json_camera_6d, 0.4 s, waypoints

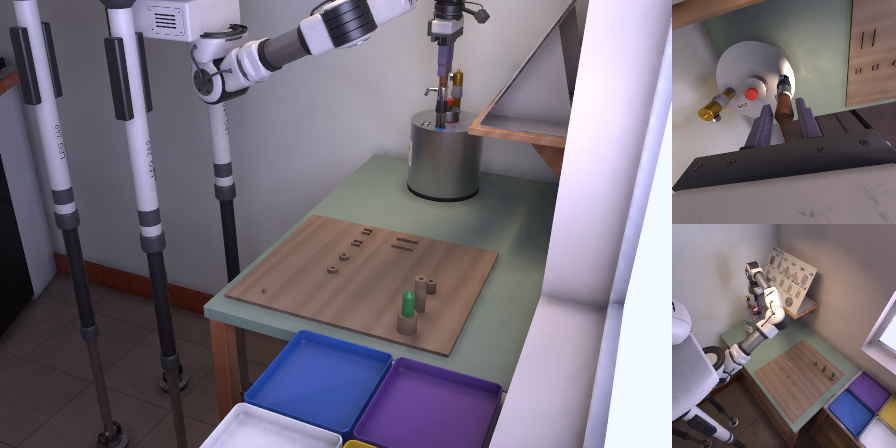R 260 -370 1611, 0 89 46, -41 41 -81, 33. Base. Camera 741, 0 -89 -46
{"arm": {"position": [0.260, -0.370, 1.611], "rotation": [0.910, 0.191, -0.368, -0.415, 0.414, -0.810], "gripper": 0.033}, "base": [0.000, 0.000, 0.000]}

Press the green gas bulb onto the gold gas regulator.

{"arm": {"position": [0.253, -0.397, 1.560], "rotation": [0.910, 0.190, -0.369, -0.415, 0.415, -0.810], "gripper": 0.040}, "base": [0.000, 0.000, 0.000]}
